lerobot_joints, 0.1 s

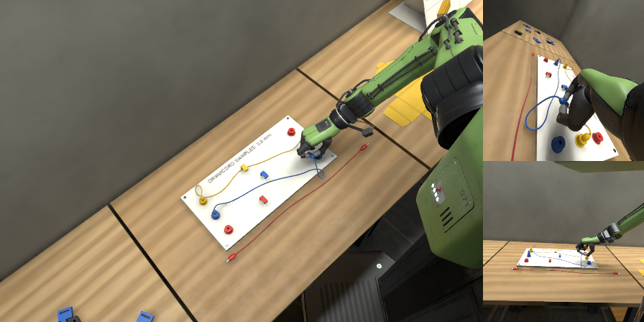R joints -52 54 97 12 48, 245 -371 78, 21 17 -96, 95 21 24, 3, tips 17 34 107, 18 59 108, 6 44 66, -10 42 59. Torso joints 866. Base. Camera 415 230 1104, 3 -51 -86, -100 4 -6
{"j1.pos": -51.7, "j2.pos": 53.7, "j3.pos": 97.0, "j4.pos": 11.5, "j5.pos": 48.5, "grip.pos": 3, "thumb_x.pos": 17.2, "thumb_y.pos": 33.8, "thumb_z.pos": 106.8, "index_x.pos": 18.2, "index_y.pos": 59.0, "index_z.pos": 107.8, "middle_x.pos": 6.3, "middle_y.pos": 44.0, "middle_z.pos": 66.3, "ring_x.pos": -10.0, "ring_y.pos": 42.0, "ring_z.pos": 58.9, "t1.pos": 865.7, "forward.pos": 0.0, "left.pos": 0.0, "turn_left.pos": 0.0}

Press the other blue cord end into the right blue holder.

{"j1.pos": -51.6, "j2.pos": 53.8, "j3.pos": 93.6, "j4.pos": 18.0, "j5.pos": 55.9, "grip.pos": 0, "thumb_x.pos": 17.5, "thumb_y.pos": 36.5, "thumb_z.pos": 105.7, "index_x.pos": 18.5, "index_y.pos": 56.7, "index_z.pos": 106.6, "middle_x.pos": 6.3, "middle_y.pos": 44.5, "middle_z.pos": 65.8, "ring_x.pos": -10.0, "ring_y.pos": 42.0, "ring_z.pos": 58.9, "t1.pos": 865.7, "forward.pos": 0.0, "left.pos": 0.0, "turn_left.pos": 0.0}
